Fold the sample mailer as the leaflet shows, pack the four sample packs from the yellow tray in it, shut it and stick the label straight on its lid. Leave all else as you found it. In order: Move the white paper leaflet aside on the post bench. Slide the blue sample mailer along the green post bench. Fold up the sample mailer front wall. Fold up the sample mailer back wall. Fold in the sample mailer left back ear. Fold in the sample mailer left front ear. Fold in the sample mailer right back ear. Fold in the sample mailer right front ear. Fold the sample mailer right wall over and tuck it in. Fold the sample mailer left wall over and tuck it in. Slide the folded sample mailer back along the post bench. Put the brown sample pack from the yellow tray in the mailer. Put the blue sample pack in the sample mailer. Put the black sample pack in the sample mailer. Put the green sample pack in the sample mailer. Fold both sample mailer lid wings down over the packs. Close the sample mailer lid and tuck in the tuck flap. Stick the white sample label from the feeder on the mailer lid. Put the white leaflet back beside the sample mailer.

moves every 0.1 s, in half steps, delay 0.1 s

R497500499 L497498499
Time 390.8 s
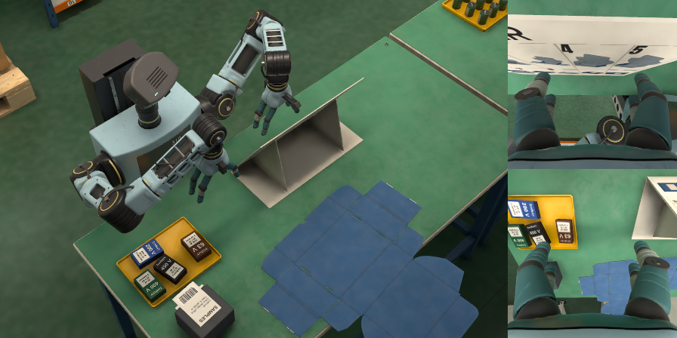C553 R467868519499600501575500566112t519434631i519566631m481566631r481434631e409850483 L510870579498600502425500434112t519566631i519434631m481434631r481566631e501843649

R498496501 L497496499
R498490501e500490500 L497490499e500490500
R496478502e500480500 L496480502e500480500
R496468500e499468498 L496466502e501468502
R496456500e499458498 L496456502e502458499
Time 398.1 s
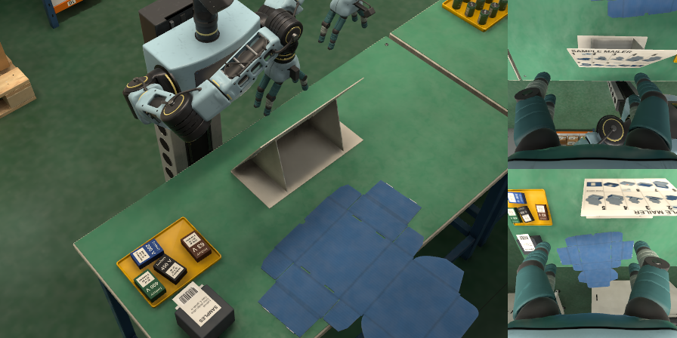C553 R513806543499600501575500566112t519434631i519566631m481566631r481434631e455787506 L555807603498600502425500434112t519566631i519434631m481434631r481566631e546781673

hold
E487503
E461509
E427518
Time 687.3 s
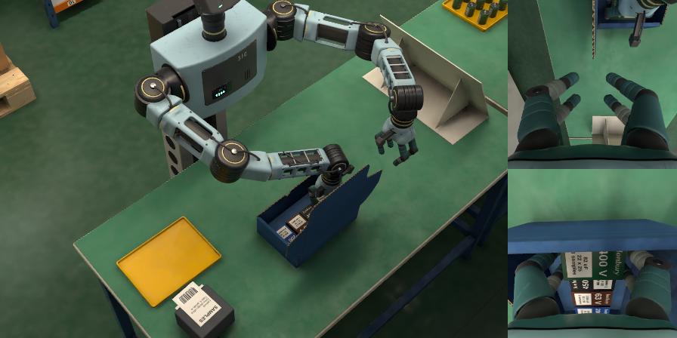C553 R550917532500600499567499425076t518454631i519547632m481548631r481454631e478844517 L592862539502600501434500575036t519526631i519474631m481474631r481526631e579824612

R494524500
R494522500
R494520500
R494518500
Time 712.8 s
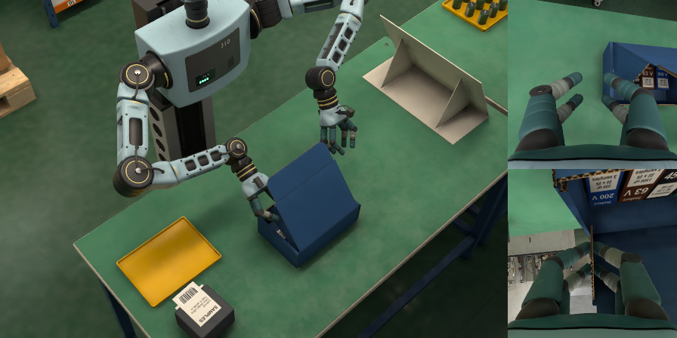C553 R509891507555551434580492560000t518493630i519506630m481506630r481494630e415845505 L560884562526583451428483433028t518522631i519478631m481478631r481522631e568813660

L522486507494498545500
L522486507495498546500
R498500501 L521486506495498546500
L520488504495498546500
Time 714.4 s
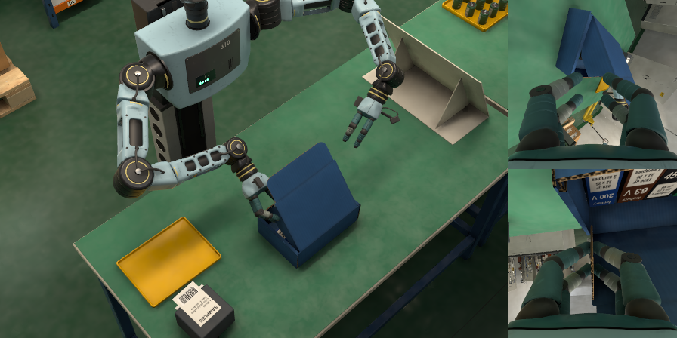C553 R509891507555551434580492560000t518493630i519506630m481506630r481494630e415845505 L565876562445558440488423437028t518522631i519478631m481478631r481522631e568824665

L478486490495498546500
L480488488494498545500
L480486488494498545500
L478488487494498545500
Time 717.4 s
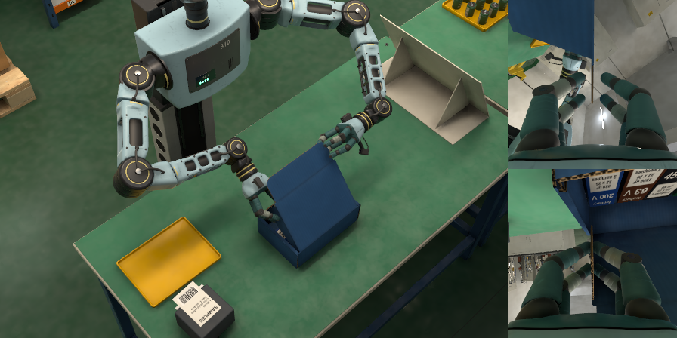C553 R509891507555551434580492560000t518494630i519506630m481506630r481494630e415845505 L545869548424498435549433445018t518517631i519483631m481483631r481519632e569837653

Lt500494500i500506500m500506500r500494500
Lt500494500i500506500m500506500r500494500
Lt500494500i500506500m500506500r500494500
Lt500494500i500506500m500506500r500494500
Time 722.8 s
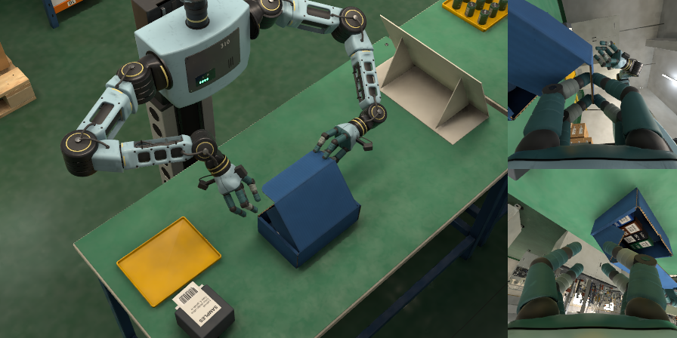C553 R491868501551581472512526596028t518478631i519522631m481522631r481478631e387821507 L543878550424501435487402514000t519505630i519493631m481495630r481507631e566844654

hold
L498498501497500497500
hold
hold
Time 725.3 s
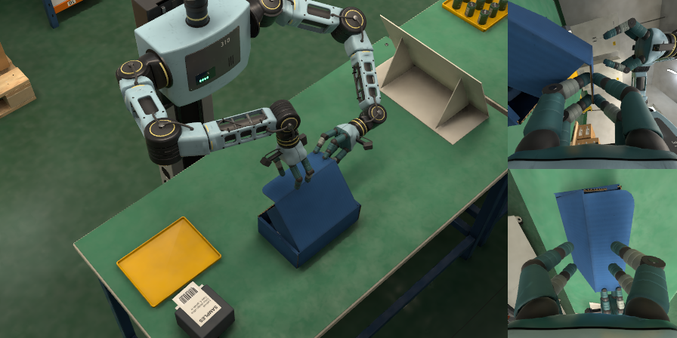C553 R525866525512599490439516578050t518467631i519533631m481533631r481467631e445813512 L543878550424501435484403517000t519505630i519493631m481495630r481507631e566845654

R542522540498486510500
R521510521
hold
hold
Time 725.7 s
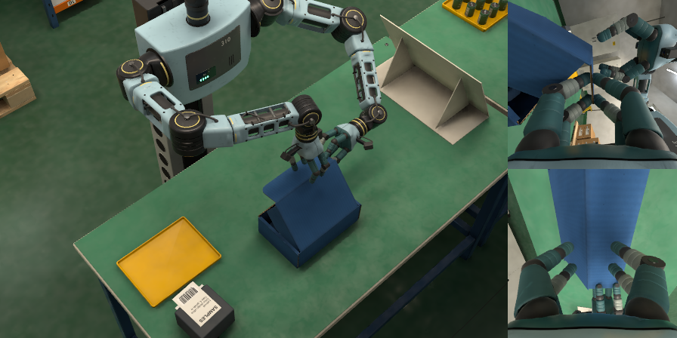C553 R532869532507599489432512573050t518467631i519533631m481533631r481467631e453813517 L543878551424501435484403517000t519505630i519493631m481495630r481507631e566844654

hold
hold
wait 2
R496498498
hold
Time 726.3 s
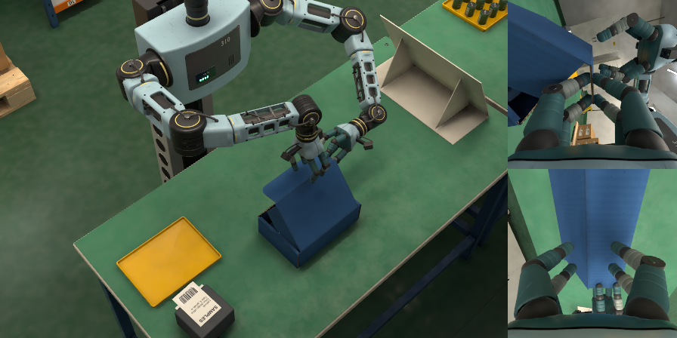C553 R532869531507599489432513573050t518467631i519533631m481533631r481467631e453813516 L543878551424501435484403517000t519505630i519493631m481495630r481507631e566844654

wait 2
R496500501
R493500504 L494498502 B501500500
R490500506 L491498508 B504500500
R488498510 L488498510 B507500500
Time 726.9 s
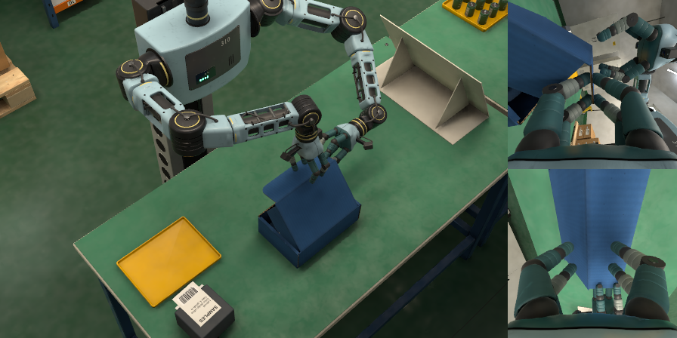C553 R531869531507599489433513573050t518467631i519533631m481533631r481467631e453813516 L543878551424501435483403517000t519505630i519493631m481495630r481507631e567844654

R486498515 L485498516 B509500500
R482500518 L482498518 B511500500
R477498522 L477498522 B513500500
R474498525 L475498526 B515500500
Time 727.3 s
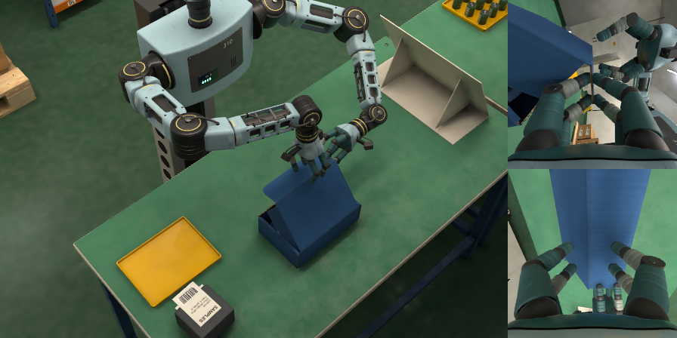C553 R532869531507599489432513573050t518467631i519533631m481533631r481467631e455813511 L543878550424501435483403517000t519505630i519493631m481495630r481507631e569844654

R474498528 L474498528 B515500501
R472500529 L474500528 B516500501
R472500529 L474500528 B515500500
R474498528 L474498528t500479488i500538469 B515500500
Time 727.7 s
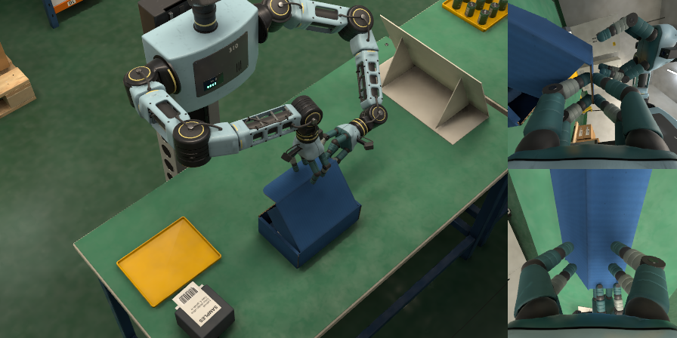C553 R532869531508599489432513572050t518467631i519533631m481533631r481467631e457812505 L544878550424501435483403517000t519505630i519493631m481495630r481507631e573843654

R477498525 L477498525 B513500500
R477498522 L478498524 B512500500
R480500520 L482500518 B510500500
R483500514 L485498516 B508500500
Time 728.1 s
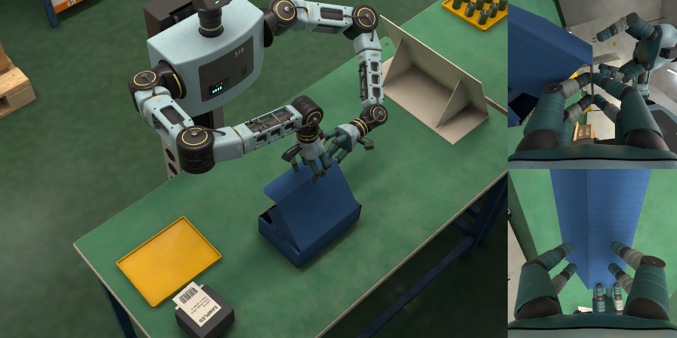C553 R532869531508599489432513572050t518467631i519533631m481533631r481467631e459812501 L544878550424501435483403517000t519505630i519493631m481495630r481507631e576842654

R488500510 L488498510 B505500500
L492498506
hold
hold
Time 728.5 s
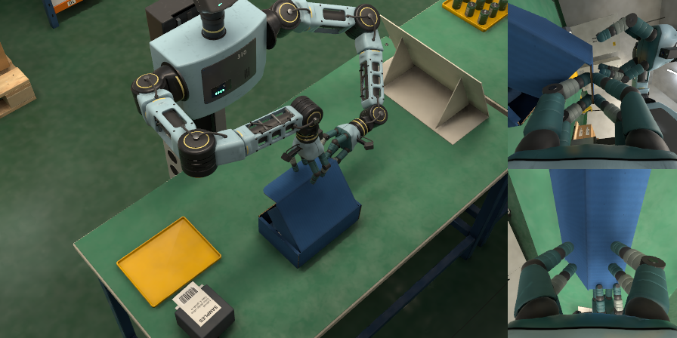C553 R532869531507599489432513573050t518467631i519533631m481533631r481467631e460812500 L544878550424501435483403517000t519505630i519493631m481495630r481507631e576842654

hold
hold
hold
R496500501499500498500 L497498500500500500500
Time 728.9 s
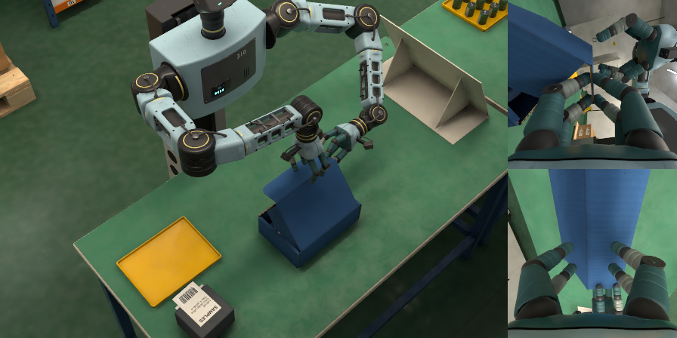C553 R532869531507599489432513573050t518467631i519533631m481533631r481467631e460812500 L543878550424501435483403518000t519505630i519493631m481495630r481507631e576842654

R494498502497500497500
R494498502496500495500
R495498504496500495500
R495500504496500495500
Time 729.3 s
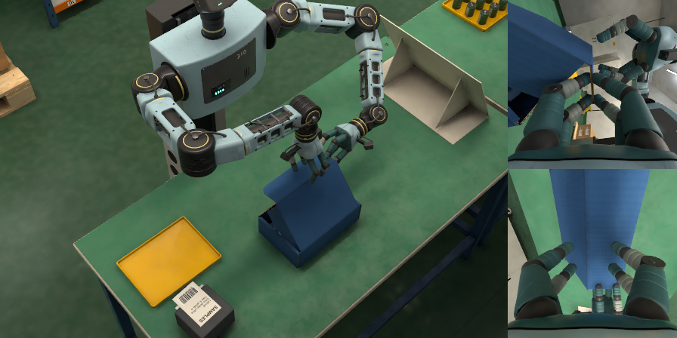C553 R531869531509599488433515572050t518467631i519533631m481533631r481467631e459812499 L543878550424501435484403517000t519505630i519493631m481495630r481507631e576842654

R495500504495500497500
R495502504495500497500
R495500504496500495500
R495500504496500495500
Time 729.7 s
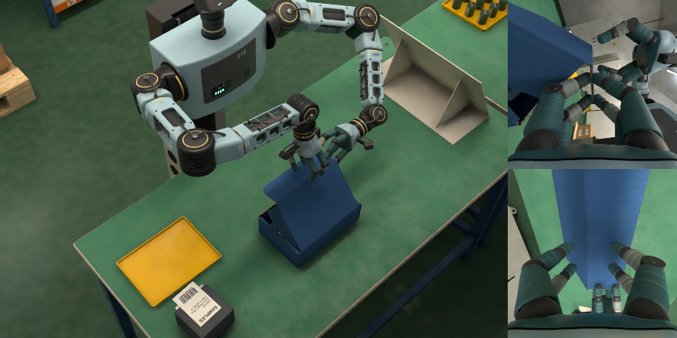C553 R531869532511598485433519572050t518467631i519533631m481533631r481467631e459811499 L543878550424501435484403517000t519505630i519493631m481495630r481507631e576842654

R494500502496500495500
R494500502496500495500
R494500502496502495500
R494500502496500495500
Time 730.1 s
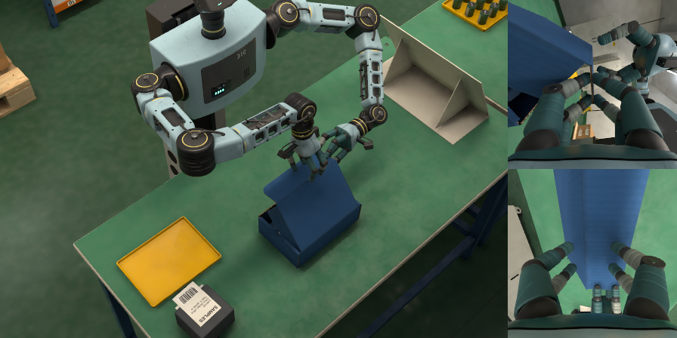C553 R531870532514598483434522571050t518467631i519533631m481533631r481467631e459811499 L543878550424501435484403517000t519505630i519493631m481495630r481507631e576842654

R494500502495500497500
R494500502495500497500
R496500501495500497500
R494500502496500495500
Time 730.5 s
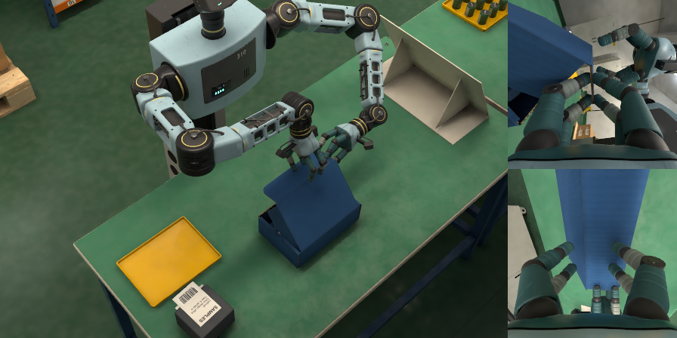C553 R531870532515597480434525571050t518467631i519533631m481533631r481467631e459811499 L543878550424501435484403517000t519505630i519493631m481495630r481507631e576842654

R494502502496500495500 Lt499480488i501538468m501533473r501464471
R494502502496502495500
R497502503496500495500
R498504501497500497500
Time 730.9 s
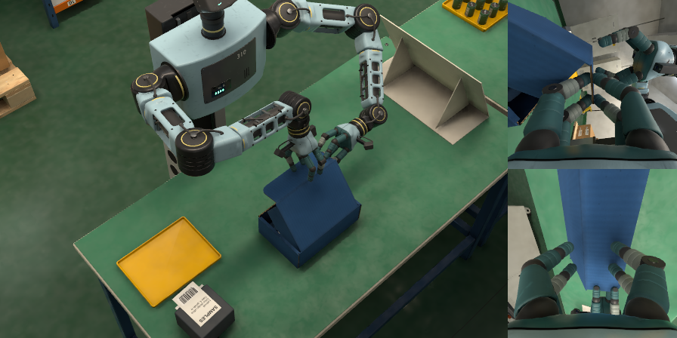C553 R530870533518596477435529571050t518467631i519533631m481533631r481467631e459811499 L543878550424501435484403517000t518505630i519493631m481495630r481507631e576842654

R497508500
R496508498
hold
hold
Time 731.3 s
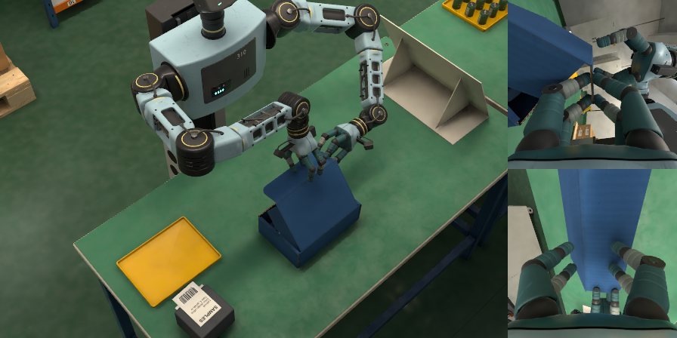C553 R530871533519595477435530570049t518467631i519533631m481533631r481467631e459811499 L543878550424501435484403517000t518505630i519493631m481495630r481507631e576842654

R497502500
Rm500501501
hold
Ri500501501 Lt500489495i500522487m500519489r500479488
Lt501500500i500499500m500501500r500501500
Lt500502500i500498500m500498500r500502500
Lt500504500i500496500m500496500r500504500
Rm500502500 Lt500507500i500495499m500493499r500507500
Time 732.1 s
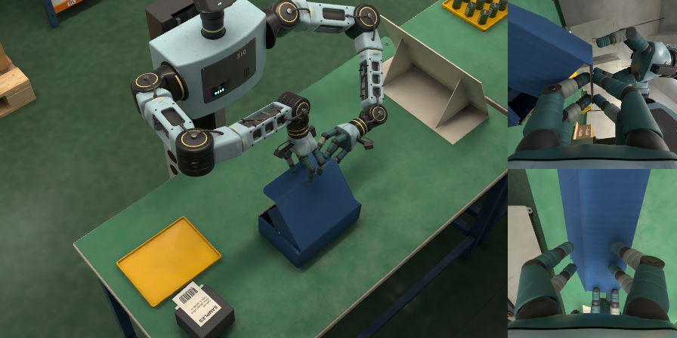C553 R530871533519596477435530570050t518467631i519533631m481532631r481467631e459811499 L543878551424501435484403517001t519507630i519490632m481492631r481509631e576842654

Lt500507500i500494499m500492499
Ri500499499 L497500500i500494500m500494500r500504500
Rm500501500 Li500495500m500497500
Lt500501501m500500501
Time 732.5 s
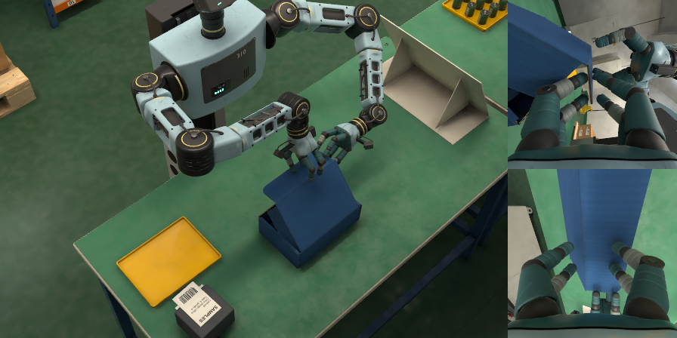C553 R530872533519595477435530570050t518467631i519533631m481534631r481467631e459811499 L543878550424501435483403518012t518514630i519486630m481485630r481515631e576842654

Rm500499500 Li500496501
L505500506
L518500518i500497501
L532500531
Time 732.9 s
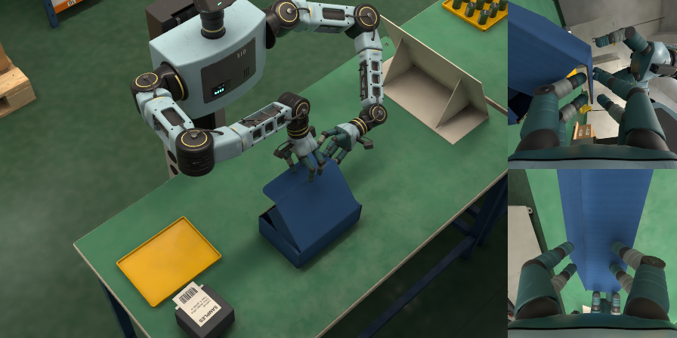C553 R530872533519595477435530570049t518467631i519532630m481534631r481467631e459811499 L544878551424501435483403517015t518515631i519483631m481485631r481515631e576841655

Rm500498500 L538500538i500501500
L541498536502500499500i500502500
L545496525503500497500
L554496501509500492500i500502500
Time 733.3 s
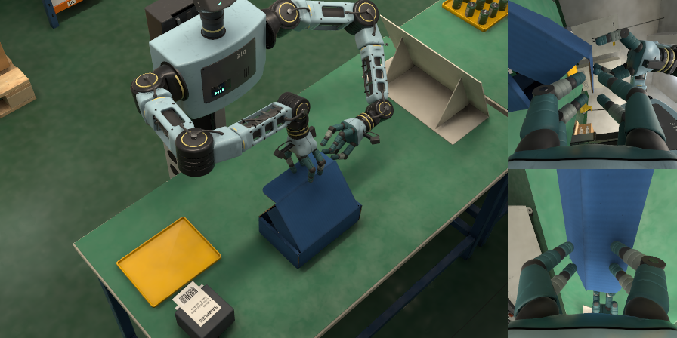C553 R530872533519595477435530570049t518467631i519532630m481534631r481467631e459811499 L551878557425502434483403517015t518515631i519483631m481485631r481515631e576839659

Rm500498500 L566496473520498486500
L576498451528496481500
L583500437535494476500
L585500430536494474500e520480428
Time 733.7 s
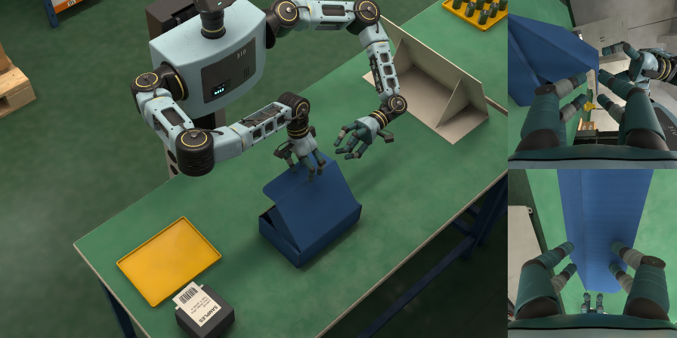C553 R530872533519595477435530570049t518467631i519532630m481533631r481467631e459811499 L562879553426515435475403506014t518515631i519485631m481485631r481515631e578838653

L584500426536494474500
L569506420536494474500
L545522414538494473500
L521536408538494473500
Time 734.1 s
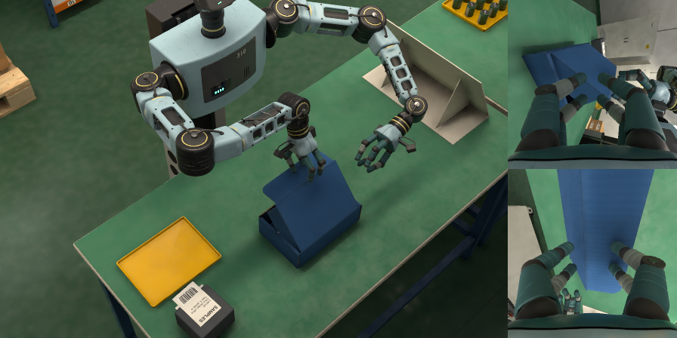C553 R530872533519595477435530570049t518467631i519532630m481533631r481467631e459811499 L576880540431538439462409485014t518515631i519485631m481485631r481515631e580835638

L505546404538494473500
L495550402536494474500
L491552400536494472500
L485556405533494474500
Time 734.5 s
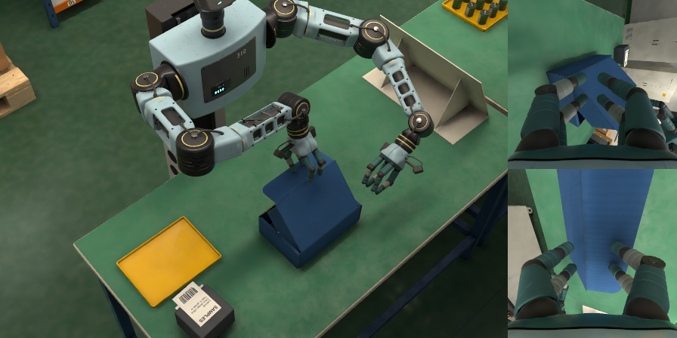C553 R530872533519595477435530570049t518467631i519532630m481533631r481467631e459811499 L578888524439560448451420465014t518515631i519485631m481485631r481515631e578833618

L473560413527494477500
L458568426521494482500
L442576439515496487500
L435580445512498490500
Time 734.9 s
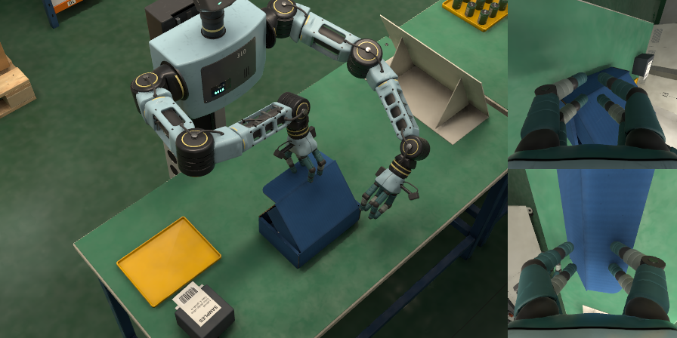C553 R530872533519595477435530570049t518467631i519532630m481533631r481467631e459811499 L575899510448574457444433452014t518515631i519485631m481485631r481515631e570836600

L429580448511498491500
L440566457509498492500
Ri500501501m500499501 L459542474
hold
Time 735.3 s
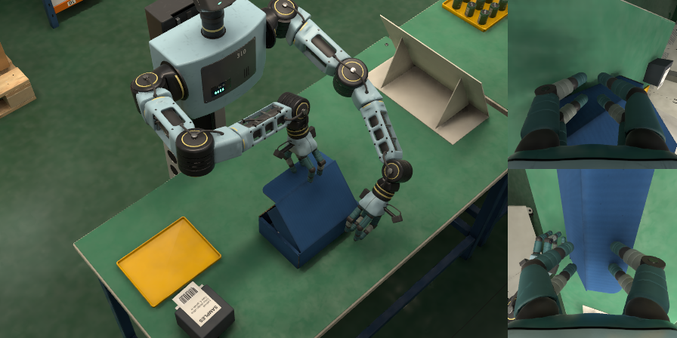C553 R530872533519595477435530570049t518467631i519532630m481532631r481467631e459811499 L565912502451579462441438447014t518515631i519485631m481485631r481515631e559842588

hold
hold
hold
hold
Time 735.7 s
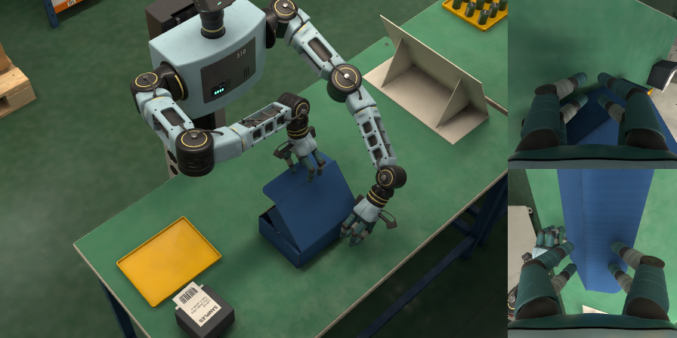C553 R530872533519595477435530570050t518467631i519533631m481532632r481467631e459811499 L563913501452579462441439447014t518515631i519485631m481485631r481515631e558842588

R498502501m500501500 L491498508t500506500i500495500m500494500r500505500
R498506501 L486498515t500513500i500487500m500487500r500513500
R497508503499500498500 L481500521
R497508503m500500499 L483502523e531486527
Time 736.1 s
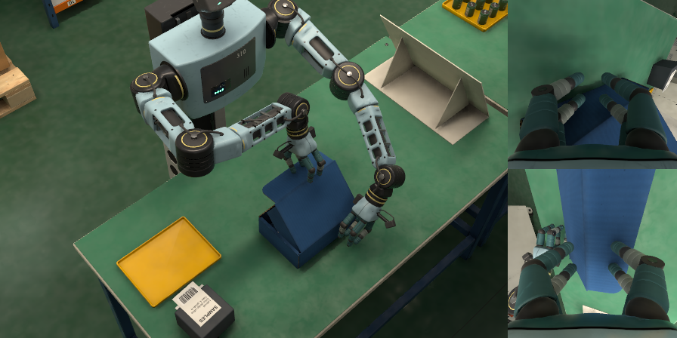C553 R530872533519595477435530570050t518467631i519533631m481534632r481467631e459811499 L562913502453579462441439447033t518525631i519476631m481476631r481524631e562841591

hold
R497504500 L492500509
hold
hold
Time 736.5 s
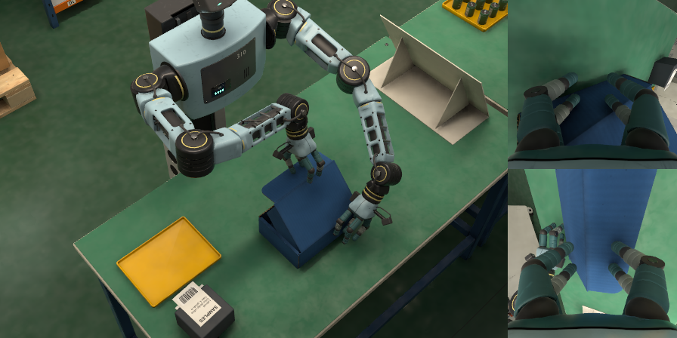C553 R530873533519595477435530570051t518467631i519534631m481533631r481467631e459812499 L560914504452579462441439447039t518528631i519472631m481472631r481528631e565839594

Ri500499499
R498500501499500498500
Ri500498499
R498500501i500498500
hold
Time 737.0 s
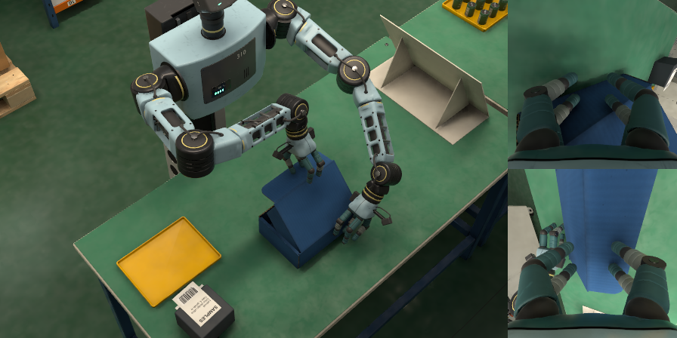C553 R530873533519595476436531570050t518467631i519533630m481533631r481467631e459812499 L560914504452579462441439447039t518528631i519472631m481472631r481528631e565839594

R498504501i500500501
R498508501497500500500m500501501
R498512501496500498500
R498514501
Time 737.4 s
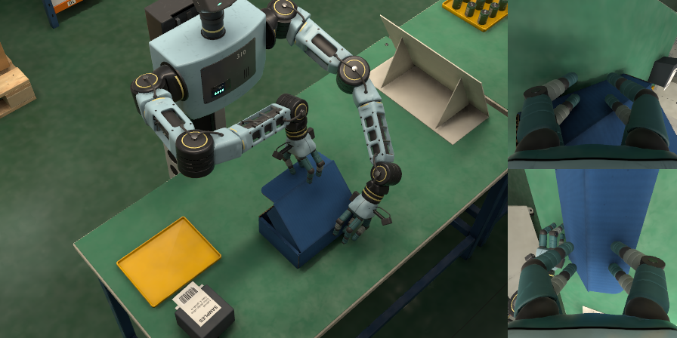C553 R530874533519595475436531570050t518467631i519533631m481534631r481467631e459812499 L560914504452579462441439447039t518528631i519472631m481472631r481528631e565839594

R497516503496500495500m500499500
R497516503
R496516501496500495500m500497500
R497516500495500497500
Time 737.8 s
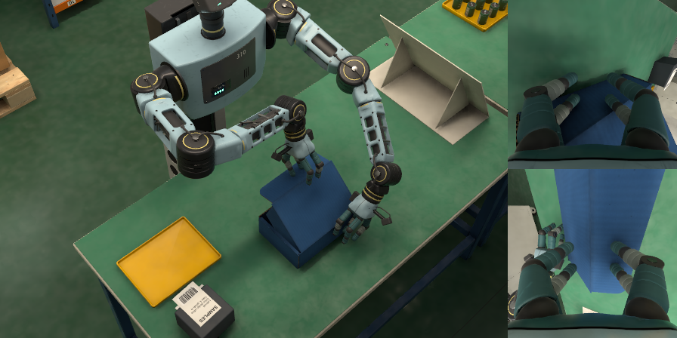C553 R529876533521594474436534569050t518467631i519534631m481534631r481467631e459813499 L560914504452579462441439447039t518528631i519472631m481472631r481528631e565840594

R497516500493500495500m500497500
R498516501 L498498501
R497516503496500495500
R498516501496500495500
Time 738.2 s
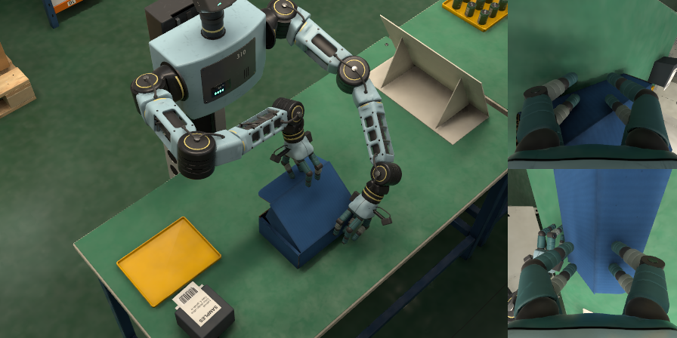C553 R529879533523593471437537568050t518467631i519534631m481533631r481467631e459814499 L560914504452579462441439447039t518528631i519472631m481472631r481528631e565840593

R498516501495500494500i500498499
R498512501 Lm500499500
hold
hold
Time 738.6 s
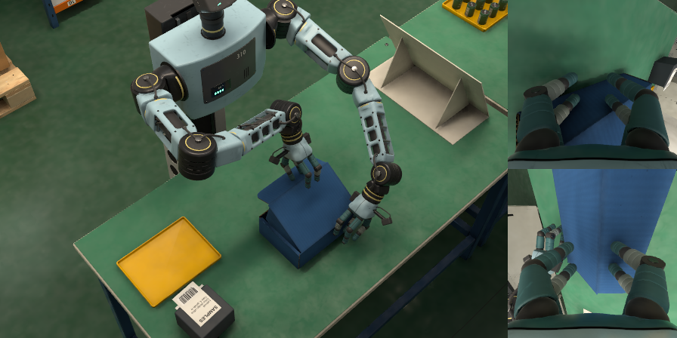C553 R529881534525592470438539568049t518467631i519532631m481533631r481467631e460815499 L560914504452579462441439447039t518528631i519472631m481472631r481528631e565840593

Ri500501500
Lm500500499
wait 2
R498502501t500493500i500507500m500506499r500493500
R497504503m500507499 Lm500499500
R494506505m500508499
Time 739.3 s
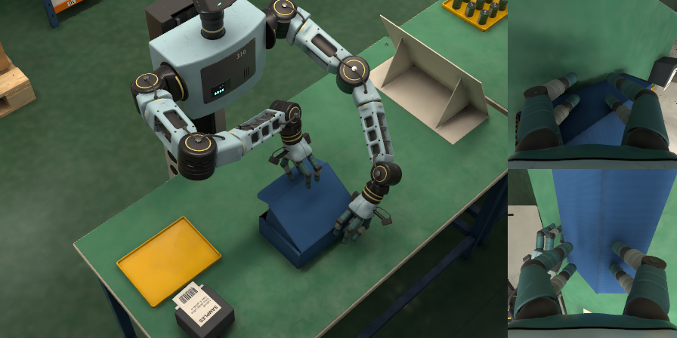C553 R529881534526592470438540568058t518462631i519536631m481536631r481463631e460815499 L560914504452579462441439447039t518528631i519472631m481472630r481528631e565840593

R492508509m500506500
R489508512i500504501m500502501r500498500
R489508512499500498500i500504501
R491508511i500504501 Lm500500501
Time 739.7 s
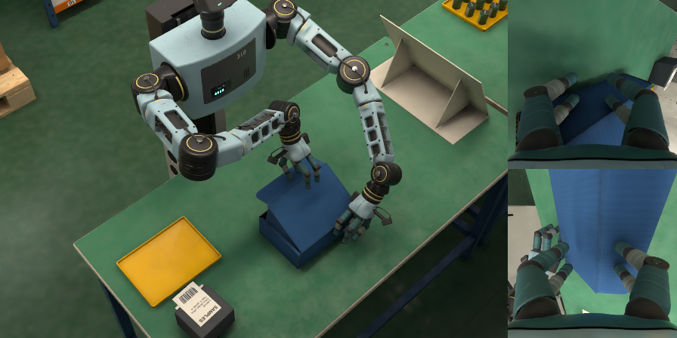C553 R528883535526592469438540567063t518460631i519539631m481541631r481460631e460815499 L560914504452579462441439447039t518528631i519472631m481472631r481528631e565839594

R491506511m500499500
R491506511499500498500
R489506512
R491508511
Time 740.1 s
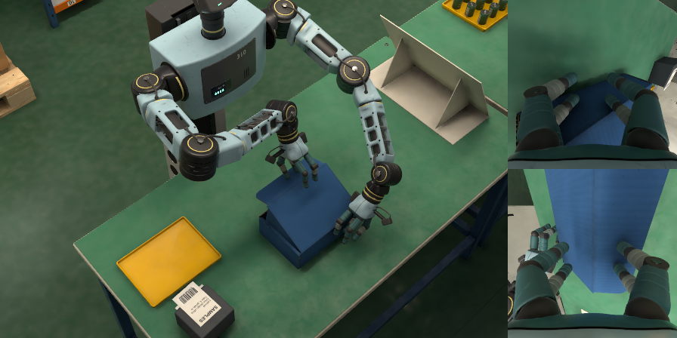C553 R526884537526591469438541567064t518460631i519541631m481540631r481460631e460816499 L561914504452579462441439447039t518528631i519472631m481472631r481528631e565839594

R491508511
R491508511499500498500
R492506509496500498500
R492506506495500497500i500501500
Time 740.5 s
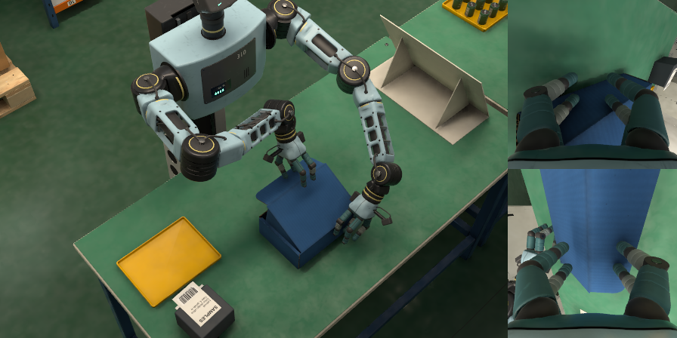C553 R525885538527591468438542567064t518460631i519541631m481540631r481460631e461816500 L561914504452579462441439447039t518528631i519472631m481472631r481528631e565839594

R494506505493500495500e505494503
R494506502494500492500
Lm500501499
Ri500500499
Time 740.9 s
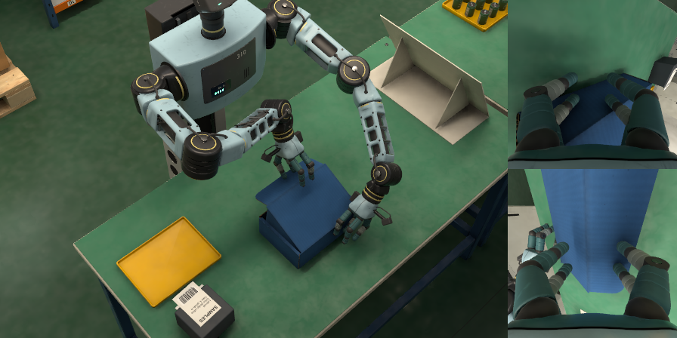C553 R525886539529589465440545566065t518460631i519541631m481540631r481460631e462816500 L561914504452579462441439447039t518528631i519472631m481472631r481528631e565839594

Ri500499500
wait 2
R500502500504500505500
R502504499509500508500
R502506499512500511500i500498500 Lm500499501
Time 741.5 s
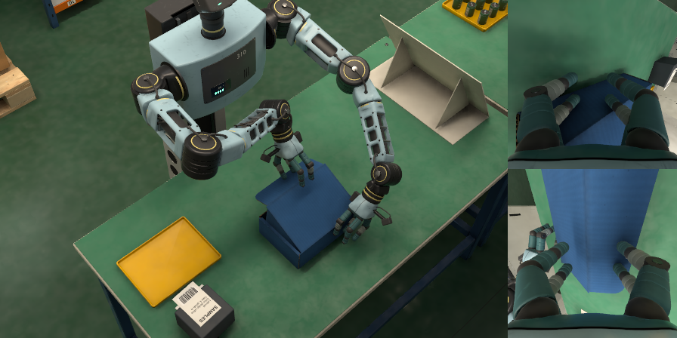C553 R525886539528590466439544566064t518460631i519541631m481540631r481460631e462816500 L560914504452579462441439447039t518528631i519472631m481473631r481528631e565839593

R502508499515500511500
R500508497515500514500
R500508497515500514500
R500506497515500514500
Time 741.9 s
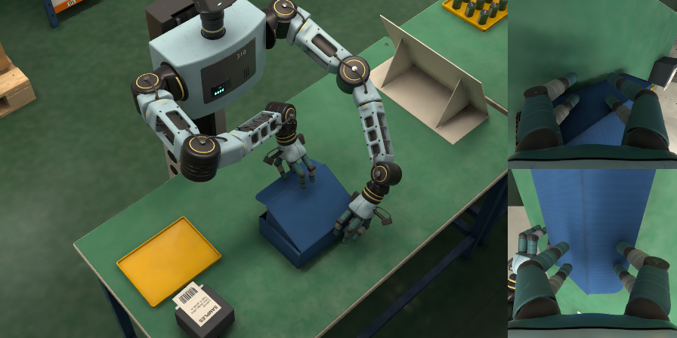C553 R525888538521594473436534569063t518460631i519540631m481540631r481460631e461817499 L560914504452579462441439447039t518528631i519472631m481472631r481528631e565839594

R500506497515500511500
hold
R500502500
hold
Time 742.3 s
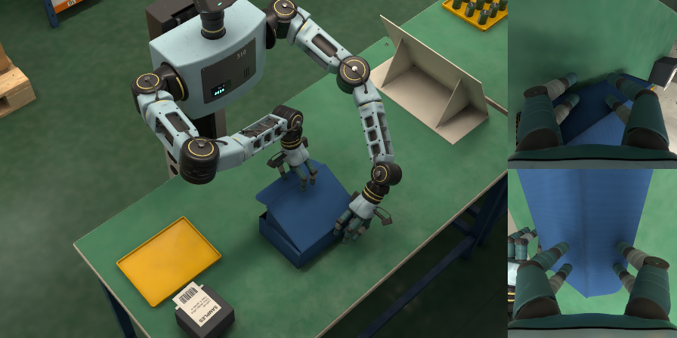C553 R525888538515597481435525572063t518460631i519539631m481540631r481460631e460819499 L561914504452579462441439447039t518528631i519472631m481472631r481528631e565839594

R498500501500500500500i500501500
Lm500501499
hold
R502508499504500505500t500488500i500513500m500511500r500489500
R505522493512500511500t500476500i500529498m500523500r500477500
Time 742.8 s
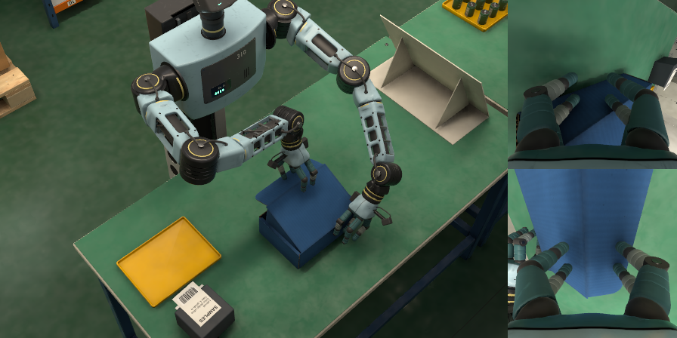C553 R525889538514597481434524572067t518458631i519541631m481541631r481459631e460819499 L560914504452579462441439447039t518528631i519472631m481473631r481528631e565839594

R506528492515500514500t500477501i500534497m500525500r500475500
R503520495512500511500i500528495m500522498
R498508501504500502500t500494500i500508499m500515497 Lm500499500
R492502506496500495500i500496501m500510497
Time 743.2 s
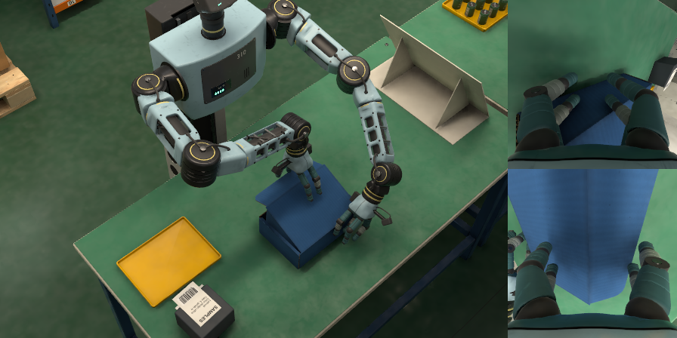C553 R526892537508599488433514573112t518435632i519574628m481568630r481435631e461822499 L561914504452579462441439447039t518528631i519472631m481473631r481528631e565839594

R491500511491500492500i500492503m500505499
R489500512489500491500m500498501
R489502512489500491500m500494502 Lm500500501
R489504509489500491500
